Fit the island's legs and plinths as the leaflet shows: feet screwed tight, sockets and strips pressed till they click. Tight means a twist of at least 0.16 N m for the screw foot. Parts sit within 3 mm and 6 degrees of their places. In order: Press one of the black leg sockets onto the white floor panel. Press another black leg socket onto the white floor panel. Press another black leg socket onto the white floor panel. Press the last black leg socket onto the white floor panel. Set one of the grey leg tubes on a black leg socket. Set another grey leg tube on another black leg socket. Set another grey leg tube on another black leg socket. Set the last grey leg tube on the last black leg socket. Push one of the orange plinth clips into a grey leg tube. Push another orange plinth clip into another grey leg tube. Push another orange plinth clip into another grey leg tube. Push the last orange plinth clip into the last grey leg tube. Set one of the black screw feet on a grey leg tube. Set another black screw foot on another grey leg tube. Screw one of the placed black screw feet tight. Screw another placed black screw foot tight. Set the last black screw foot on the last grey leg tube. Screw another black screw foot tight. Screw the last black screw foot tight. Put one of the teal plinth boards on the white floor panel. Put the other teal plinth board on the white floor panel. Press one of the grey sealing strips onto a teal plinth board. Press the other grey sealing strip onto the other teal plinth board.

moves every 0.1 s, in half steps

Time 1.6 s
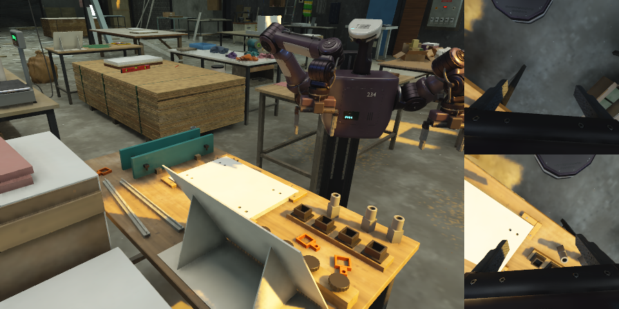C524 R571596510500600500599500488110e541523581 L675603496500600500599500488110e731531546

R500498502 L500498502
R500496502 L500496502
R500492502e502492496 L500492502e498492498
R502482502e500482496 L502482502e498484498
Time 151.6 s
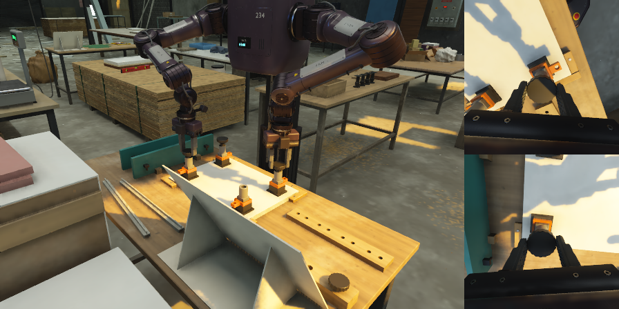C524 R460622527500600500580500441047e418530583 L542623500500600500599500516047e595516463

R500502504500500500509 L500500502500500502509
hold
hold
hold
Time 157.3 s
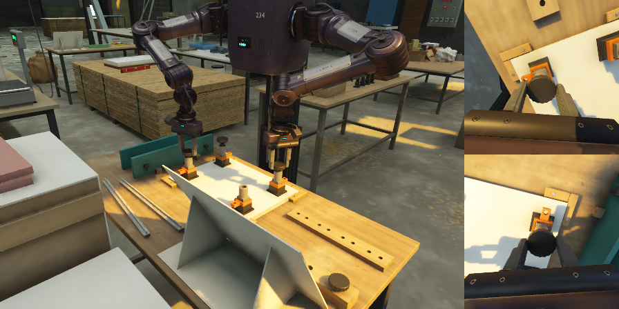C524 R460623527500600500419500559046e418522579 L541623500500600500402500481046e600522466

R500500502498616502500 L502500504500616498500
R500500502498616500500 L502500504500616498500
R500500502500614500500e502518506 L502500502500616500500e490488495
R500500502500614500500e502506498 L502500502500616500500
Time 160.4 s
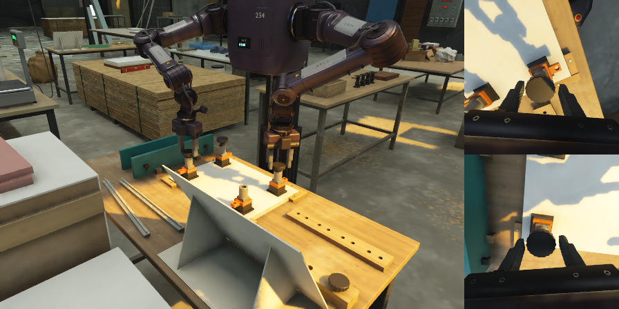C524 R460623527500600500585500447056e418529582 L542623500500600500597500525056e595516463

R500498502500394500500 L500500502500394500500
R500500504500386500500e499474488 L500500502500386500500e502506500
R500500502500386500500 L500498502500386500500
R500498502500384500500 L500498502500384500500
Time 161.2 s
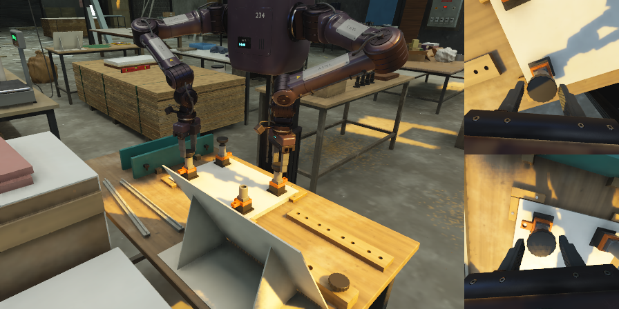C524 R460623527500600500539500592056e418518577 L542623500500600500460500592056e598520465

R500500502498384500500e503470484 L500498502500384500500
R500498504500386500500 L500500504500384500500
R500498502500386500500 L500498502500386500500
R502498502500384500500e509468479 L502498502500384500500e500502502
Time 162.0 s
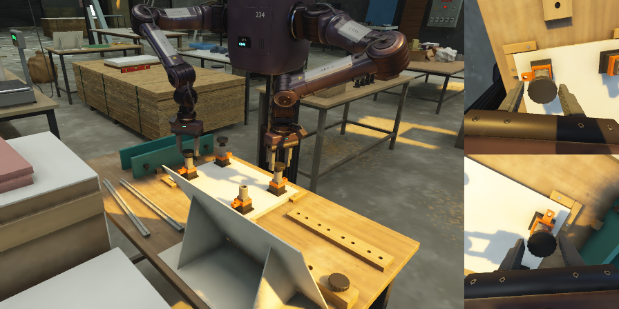C524 R460623527500600500402500520056e420508571 L542623500500600500418500442056e601523466

R500500504500384500500e498502502 L500498502500384500500
R500498502500384500500e500504500 L500498502500386500500
R500500502500386500500e498502502 L500498502500386500500
R500498500500384500500e500504500 L500498502500384500500
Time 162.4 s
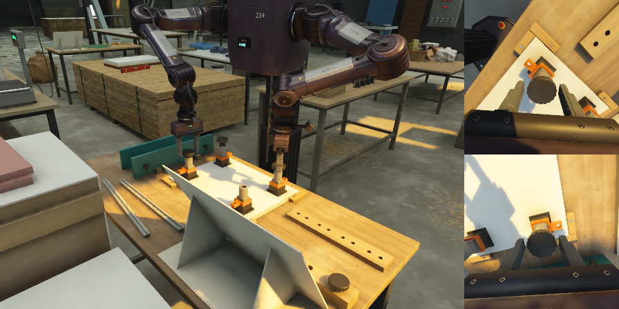C524 R460623527500600500423500437056e420508571 L542623500500600500493500400056e602524467

R500498502500384500500 L500500502500384500500
R500500504500384500500e500502500 L500500504500384500500
R500498502500392500500 L502498502500392500500e498502500
R500500504500408500500 L500498502500404500500
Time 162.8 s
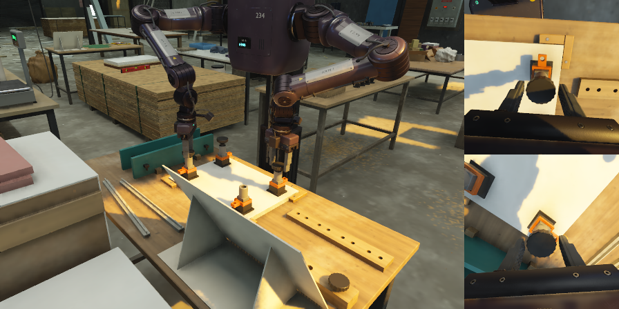C524 R460623527500600500498500400056e420508570 L542623500500600500571500430056e603525468

R500498502500436500500 L500498502500432500500
R502500502500470500500 L502500502500470500500
hold
hold
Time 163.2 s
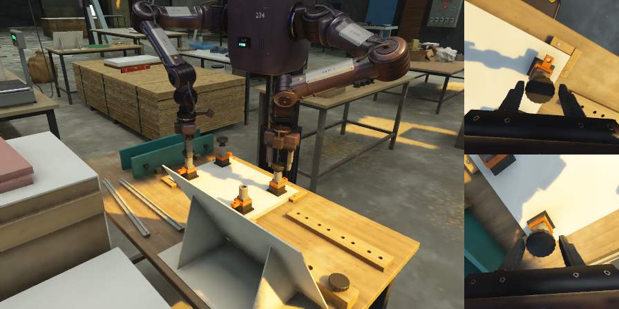C524 R460623527500600500528500404056e421505569 L542623500500600500589500455056e603526468

R500498504
hold
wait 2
R498500504
hold
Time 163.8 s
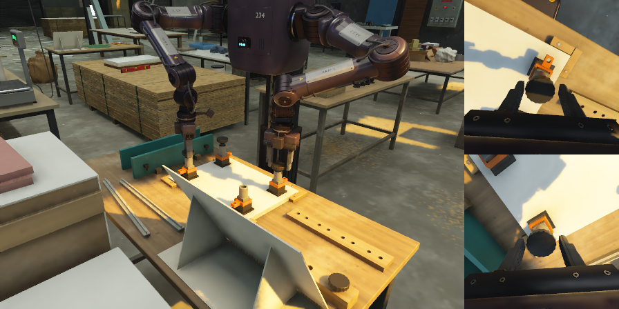C524 R459623527500600500527500404056e421505569 L542623500500600500589500455056e603526468

hold
hold
R502498502500500500486 L500498504500500500485
hold
hold
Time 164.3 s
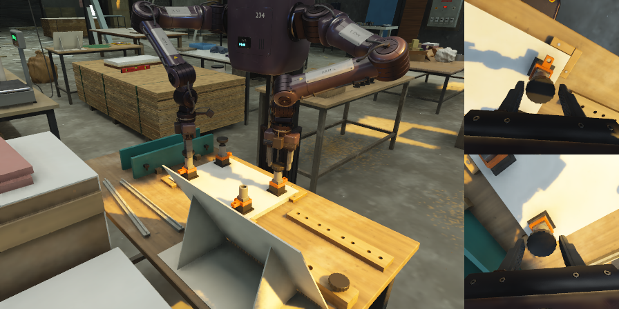C524 R459623527500600500527500404056e421505569 L542623500500600500589500455054e603526468

L500500502
hold
hold
L500500502500500500493
L500500502500500500504
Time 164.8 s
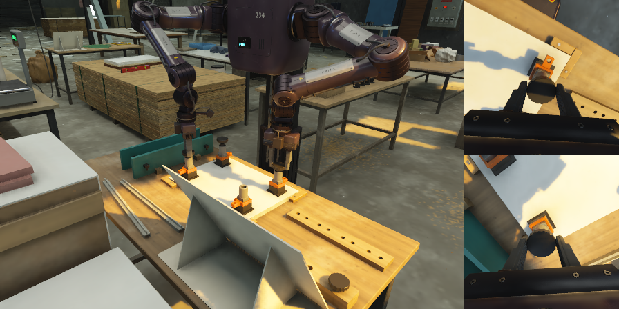C524 R459623527500600500527500404047e421505569 L542623500500600500589500455047e603526468

R500500502500526500493 L500500502500526500500
R500500502500574500504 L500500502500572500500
R500500502500606500500 L500500502500604500500
R500500502498614500500 L500500502500616500500e492492493
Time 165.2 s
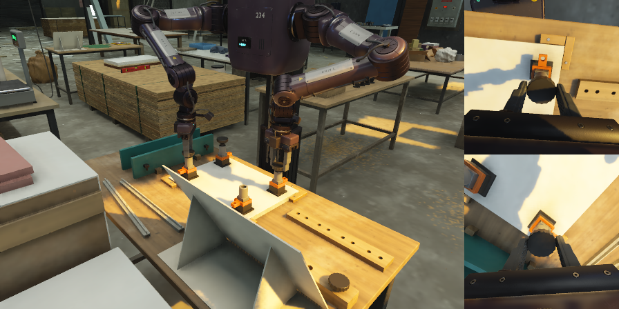C524 R460623527500600501480500402047e420509571 L542623500500600500559500419047e603526468

R500500504498616500500 L500500502500616500500
R500500502500616500500 L500500504500616500500
R500500502500616500500 L500500504500616500500
R500500502500616500500 L500500504500616500500e488490493
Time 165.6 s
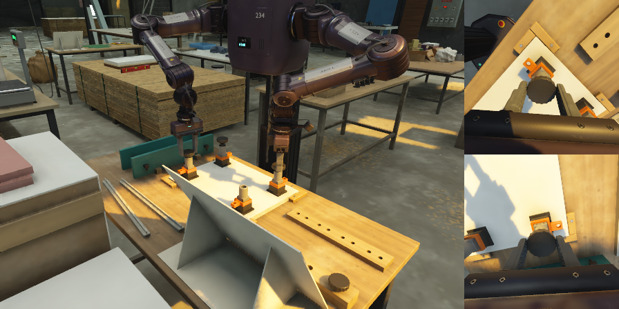C524 R460623527500600501411500454047e418517576 L542623499500600499474499403047e602524467

R500500502498616500500 L500500504502616500500
R500500502498614502500 L500500504502616498500
R500500502500616500500e501522508 L500500506500616498500
R500500502500616500500 L502500506500616498500
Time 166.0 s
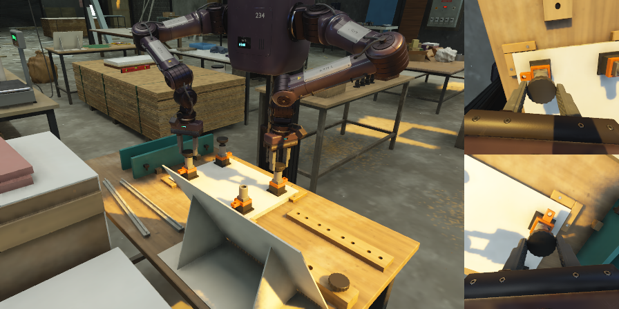C524 R459623527501600500408500540047e418523579 L541623499500600499409499459047e600523466

R500500502500616502500 L502500506502616498500
R500500502500616502500 L502500504502616498500e490494495
R500500502500616500500 L504500504500616498500
R500500502500616500500e504516504 L504500504500616500500
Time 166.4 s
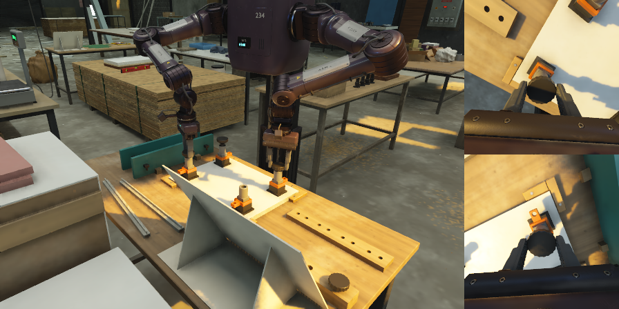C524 R459623527501600500473500596047e418528582 L541623500500600500411500545047e599522465

R500500502500616502500e502500496 L504500502500616500500e488488495
R500500502500616502500 L504500502500616498500
R500500502500616500500e500496496 L502500502500616498500
R500500502500616500500 L502500502500616498500
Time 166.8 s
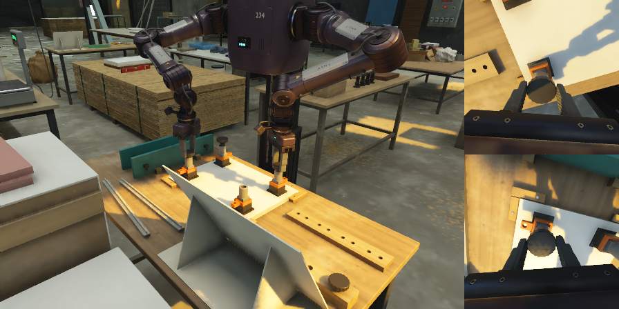C524 R459623527500600500558500582047e418528582 L542624500500600500478500598047e597519464

R500500502500614500500e500496496 L502500502500616500500
R500500502500616500500e500498498 L502500502500616500500
R500500502500616500500e500500498 L502500502500616500500
R500500502500616500500e500500498 L500500502500616500500
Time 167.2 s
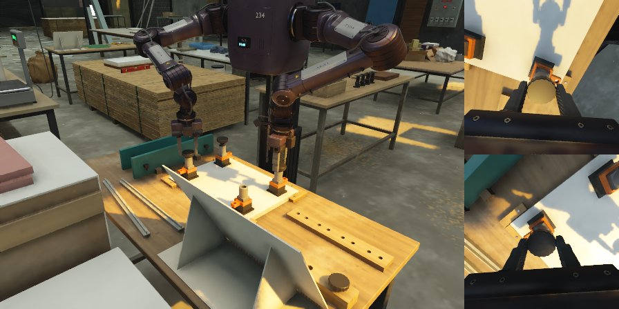C524 R459623527500600500600500508047e418528582 L542624500500600500562500579047e596518463

R500500502500608500500 L500500502500608500500
R500500502500594500500 L500500502500596500500
R500500504500570500500 L502500502500568500500e492490495
R500500504500534500500 L502498504500534500500
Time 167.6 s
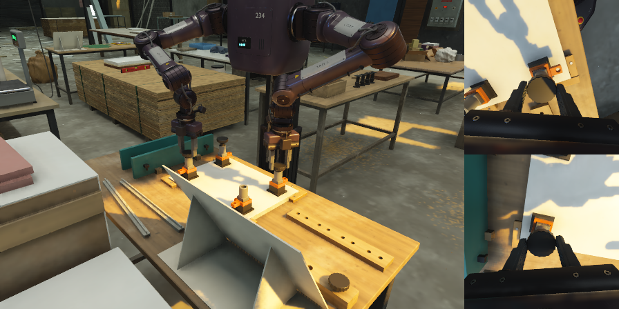C524 R459623527500600500583500444047e419531583 L542624500500600500597500524048e595516463

hold
hold
R500500502500504502516 L502498504502504498516
hold
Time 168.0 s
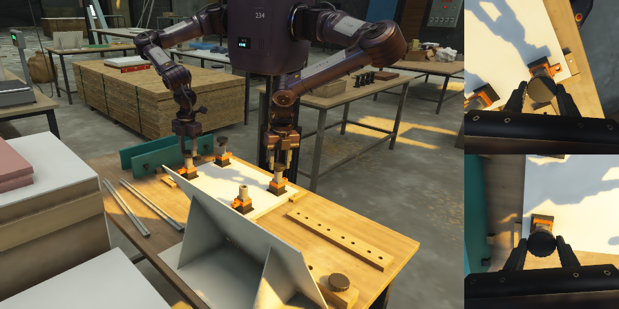C524 R459623527500600500581500442047e419531584 L542624500500600500598500520047e595516463

hold
hold
hold
R502498502
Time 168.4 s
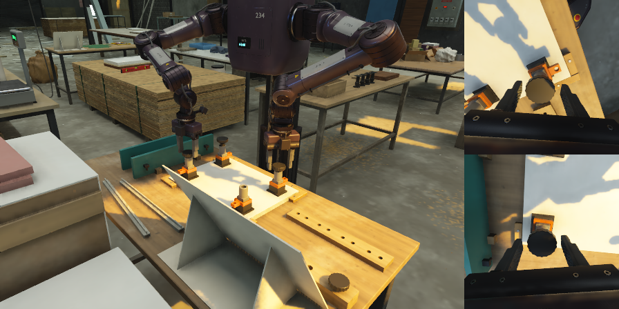C524 R459623527500600500580500440063e419531583 L542624500500600500598500519063e594516462

R502490502e496486496 L498494502
R500452502e489452489 L500462502
R500420502e485424485 L500434502
R502438504e491446491 L502452502498500500500
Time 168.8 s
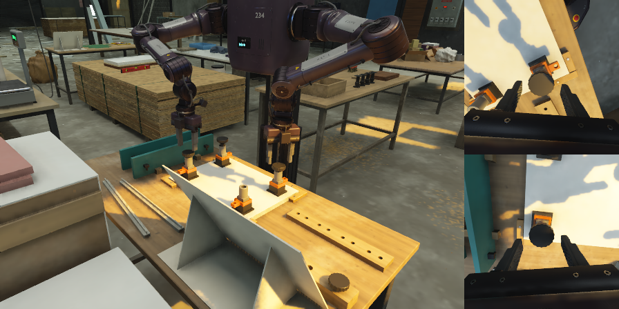C524 R459614527500600500580500440063e417522582 L542616500500600501598500518063e597512463

Re496480498 L502484502
hold
hold
L500498502
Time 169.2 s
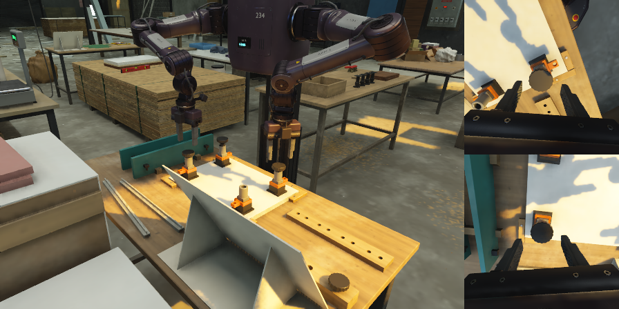C524 R459612527500600500580500440063e416519581 L542614500500600500598500518063e597512463

hold
R502498502
hold
R502500500
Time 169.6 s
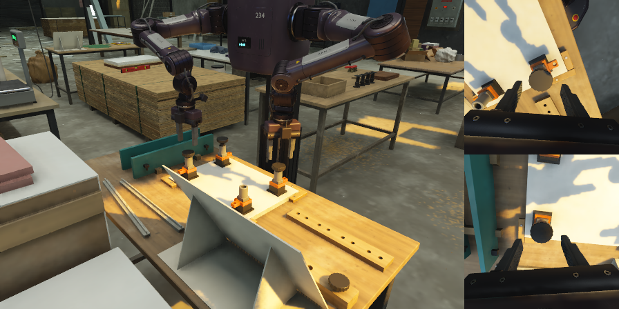C524 R459611527500600500580500440063e417519581 L542614500500600500598500518063e597512463

hold
hold
hold
R500498504 B498503496
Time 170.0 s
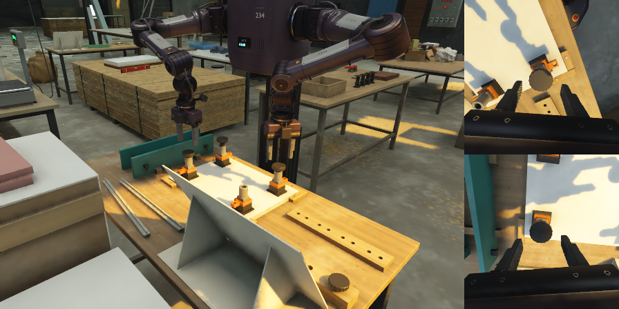C524 R460612527500600500580500440063e417519581 L542614500500600500598500518063e597512463

B493513485
B486527471
B480539458
B477547450
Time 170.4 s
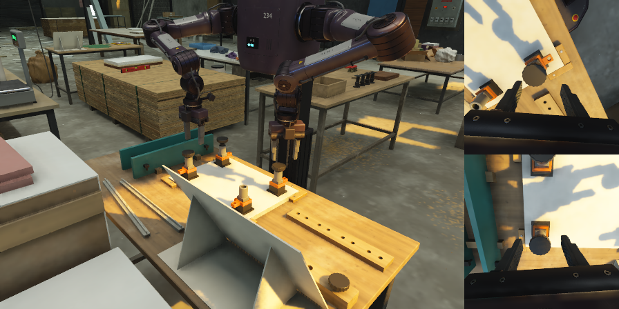C524 R468612532500600500574500432063e428519588 L547614497501600500600499508063e598512456

B475550447
B476548450
B480540457
B486529468
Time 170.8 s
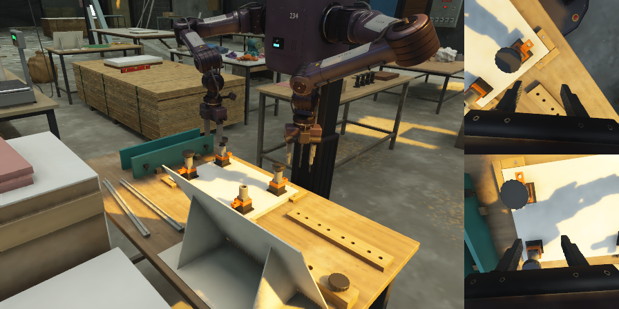C524 R484611536499600500563501423063e452519599 L557614490500600500600500494063e600512442

B492516482
hold
L498498506
hold
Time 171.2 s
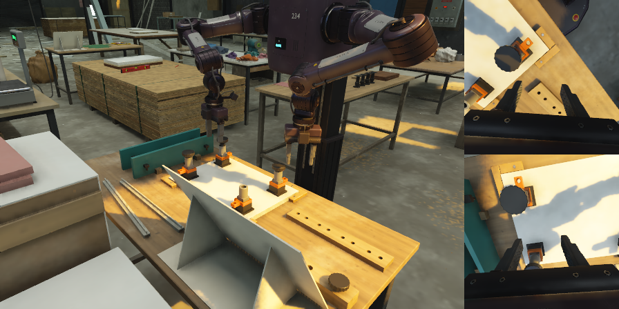C524 R484612537500600500562500421063e457519601 L556614490501600500600499492063e599512439

hold
hold
hold
hold
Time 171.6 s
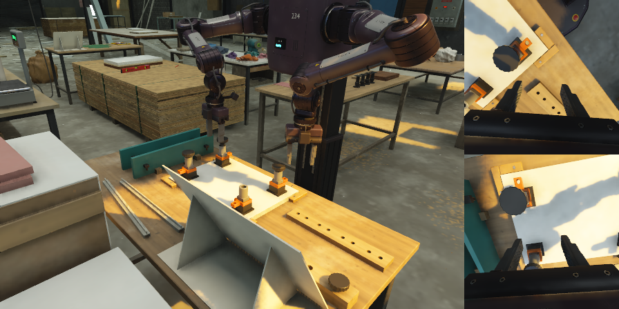C524 R485611537500600500562500421063e457519601 L557614489500600500600500492063e600512439

hold
hold
hold
L503506456500468500505
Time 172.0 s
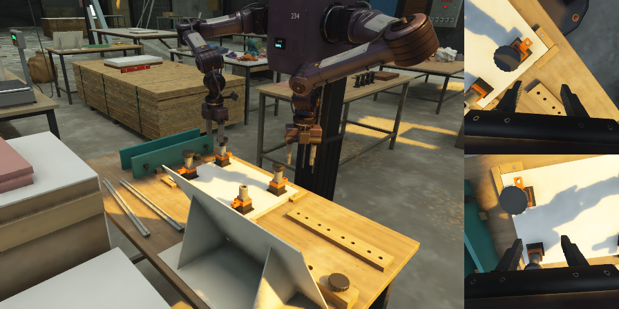C524 R484612537500600500562500421063e457519601 L557614489500600500600500495063e600512439

L506512408500438500500
L509514390500428502500
L509516392500426502500
L507516392500426500500
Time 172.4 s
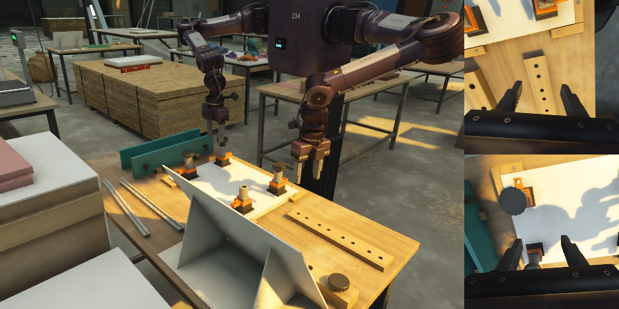C524 R485611537500600500562500421063e457519601 L559618464500600500587500549063e617511443

L503514394498428500500
L503512394498428500500
L505512394500428500500
L507514394500428500500
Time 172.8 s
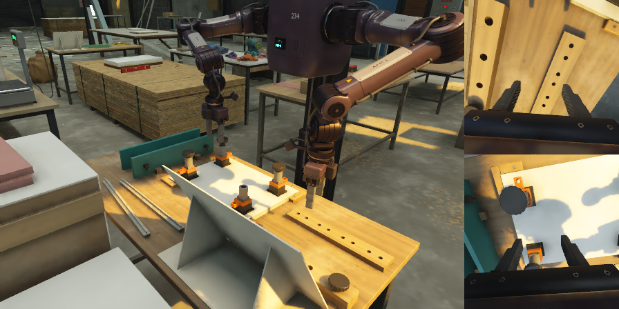C524 R484612537500600500562500421063e457519601 L559621440500600501548499588068e621511444

L507514394498428500500e477498490
L505514396498428500500
L505512394498428500500
L507514396498428500500
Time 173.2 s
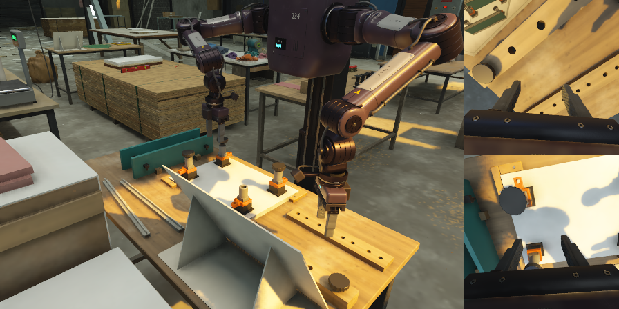C524 R485612537500600500562500421063e457519601 L560625416500600500494500600068e616511442

L505512396498428500500
L505512394498428500500
L505512398498432502500
L505510418498444502500
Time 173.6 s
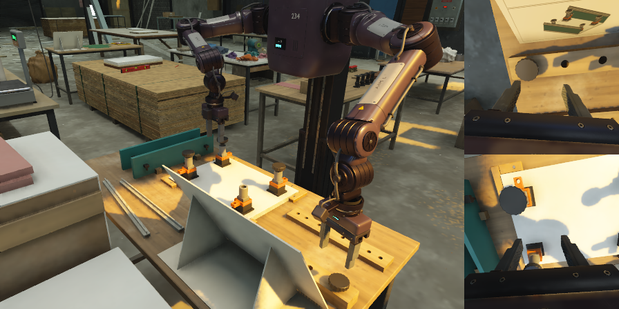C524 R485612537500600500562500421063e457519601 L561628393500600500444500583068e604516440

L504506442498460500500
L504500472498480500500
L502496494498494500500
hold
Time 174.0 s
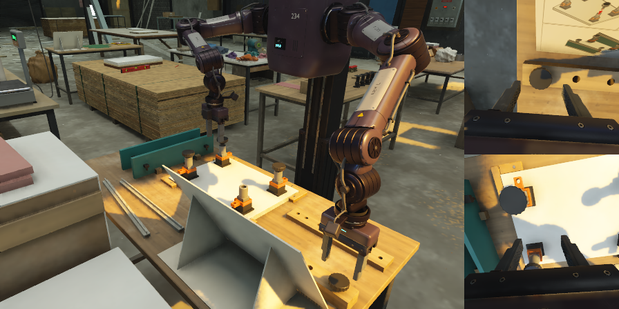C524 R485612537500600500562500421063e457519601 L562629387500600500433500574068e598519440

hold
L502530502
L504560502
L502556504
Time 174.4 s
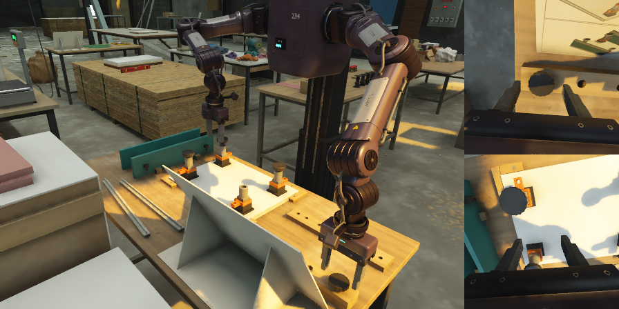C524 R485612537500600500562500421063e457519601 L562638387500600500433500574068e594523441

L500534504
L502514504
hold
L502496504500500500500
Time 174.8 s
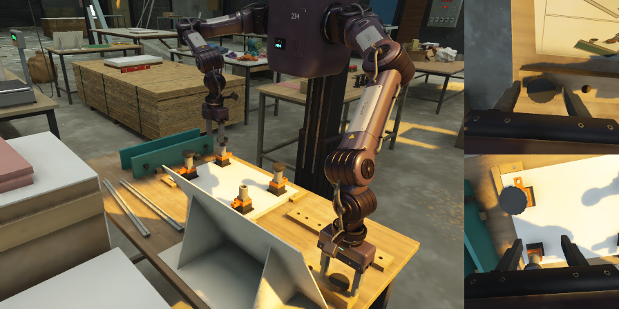C524 R485611537500600500562500421063e457519601 L562641387500600500433500574068e591526442

hold
hold
hold
hold
hold
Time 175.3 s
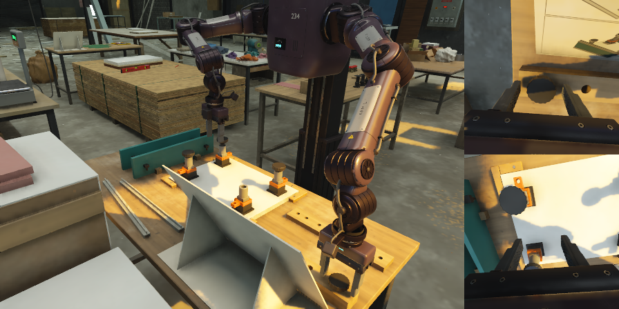C524 R484612537500600500562500421063e457519601 L562641387500600500433500574068e591527442

L502494506
hold
hold
hold
L500498504500500500460
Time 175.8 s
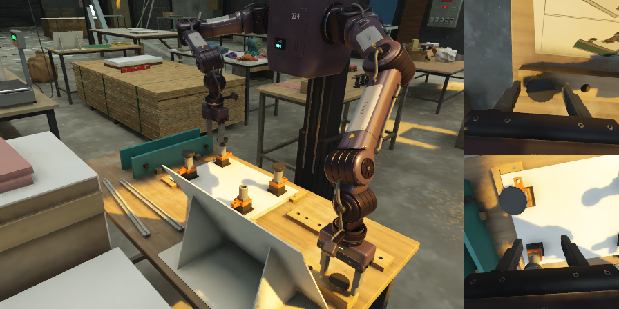C524 R485612537500600500562500421063e457519601 L562641387500600500433500574068e592526442

L500498504500500500460
L502498504500500500460
hold
L502496504498500500460
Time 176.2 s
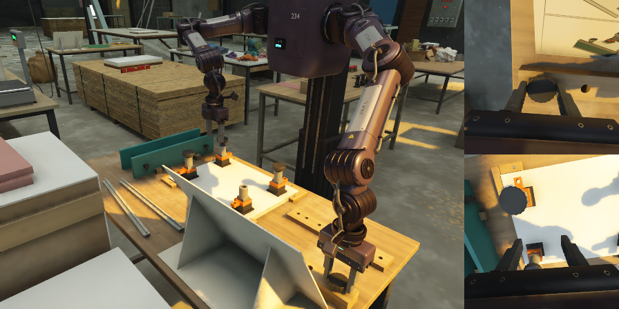C524 R485612537500600500562500421063e457519601 L562641387500600500433500574047e591526442

L502496504498500500460
L500496502500500500490
L500496504500500500490
R502498506500480500500e499482492 L502472504500500500490
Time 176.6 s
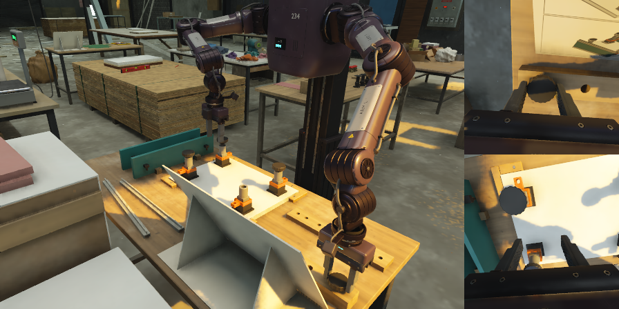C524 R485612537500600500563500423063e457519601 L562640387500600500433500574047e591526442

R503498510500442500500e497468490 L502430504
R505498514500416500500e496468494 L493420518500486500500
R505498516500410500500 L477448543500460500500
R503496514500410500500 L466476560500442500500
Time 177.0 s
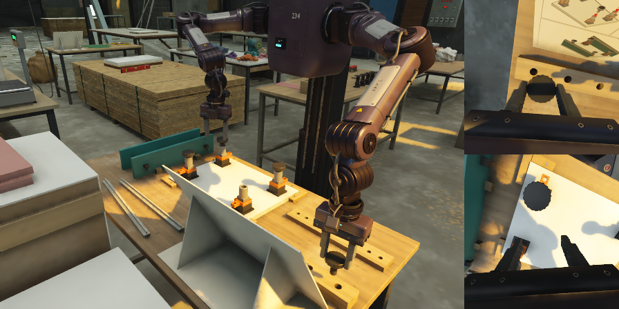C524 R486611539500600500596500474063e457513600 L558627392500600499420500559047e600518440

R503498514500410500500 L462484564500438500500
R503498512500408500500e498480498 L460484563502438500500e504494500
R505498514500408500500 L460484561502436500500
R505498514500410500500 L462484562500436500500
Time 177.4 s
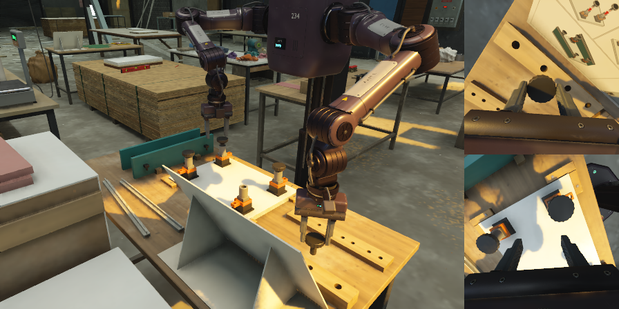C524 R486611542500600500591500542063e456509600 L549624406500600500401500515047e604517440

R505498514500410500500 L464484562500438500500
R505498514500410500500 L464484564500438500500
R505498514500410500500 L462484564500436500500
R505498514500408500500 L462484562500436500500
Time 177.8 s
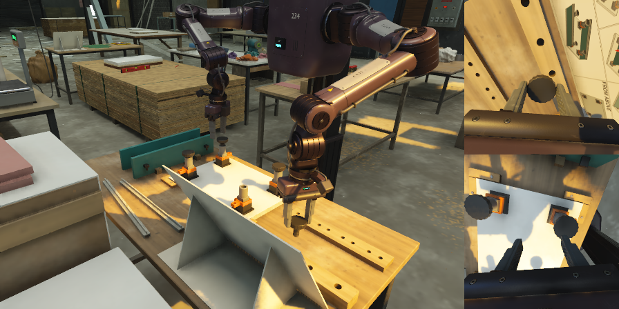C524 R487611544500600500543500590063e456506601 L541621419500600500405500467047e604518440

R503498512500408500500 L462484562500438500500
R503498514500410500500 L460484561500438500500
R505498514500410500500e502478496 L462484562502436500500e468504498
R505498514500410500500e503474492 L462484562502436500500
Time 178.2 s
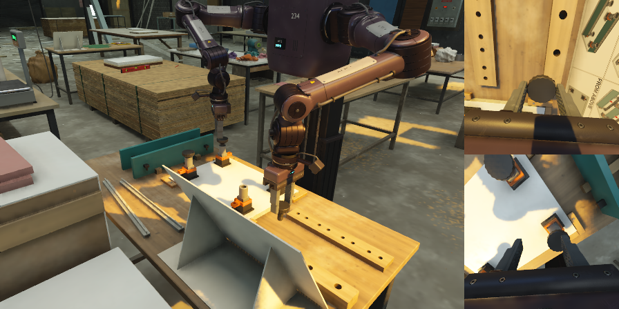C524 R488611547500600500475500597063e456503601 L532618432500600500431500427047e600519440

R505498514500410500500 L462484562500438500500
R505498514500408500500 L462484562500438500500
R505496514500408500500e500496506 L462484564500436500500
R505498514500410500500e497514518 L462486564500436500500
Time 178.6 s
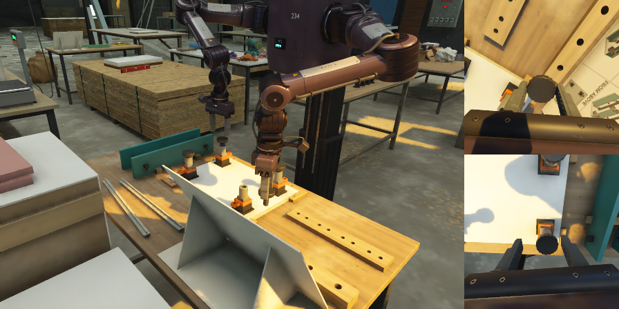C524 R489610549500600500418500558063e457499601 L524615446500600500473500404047e594521440

R505498514500410498500 L462486564500438500500e452502503
R503498514500410500500e499498508 L462486562500438500500e446490502
R503498512500408500500e499506512 L462486562500436500500e444486504
R505498514500408500500 L462488562500436500500e441484506
